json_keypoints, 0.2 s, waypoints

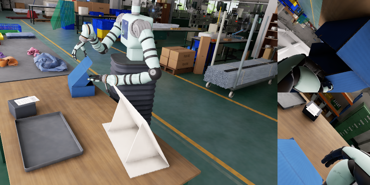R 402 44 1058, -21 -10 -97, 95 20 -22, 60, tips 13 3 105, 18 75 106, 4 76 105. L 358 166 934, 100 -4 -6, 4 100 1, 0, tips 12 -30 104, 17 -39 104, 4 -40 103. Base. Camera 479 1553 1462, -32 -86 -40, -95 30 10
{"right": {"points": [426.6, 55.3, 1174.9, 363.6, 35.5, 1067.0, 440.2, 51.6, 1049.1], "thumb": [12.7, 2.5, 104.8], "index": [17.5, 75.1, 105.7], "middle": [4.0, 75.6, 105.3]}, "left": {"points": [238.1, 171.3, 940.9, 358.2, 176.2, 934.3, 357.3, 156.2, 934.1], "thumb": [12.5, -30.2, 103.7], "index": [17.4, -39.0, 104.3], "middle": [3.7, -40.1, 102.8]}, "base": [0.0, 0.0, 0.000]}

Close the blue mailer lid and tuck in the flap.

{"right": {"points": [428.1, 86.6, 1167.2, 357.3, 75.4, 1062.9, 433.4, 85.6, 1040.8], "thumb": [13.4, 2.8, 104.2], "index": [17.5, 75.3, 105.7], "middle": [3.8, 75.2, 105.2]}, "left": {"points": [238.3, 171.6, 940.1, 358.5, 176.4, 933.9, 357.6, 156.4, 933.8], "thumb": [16.6, -63.6, 85.5], "index": [14.5, -13.9, 87.6], "middle": [4.6, -28.8, 94.7]}, "base": [0.1, -0.1, 0.000]}
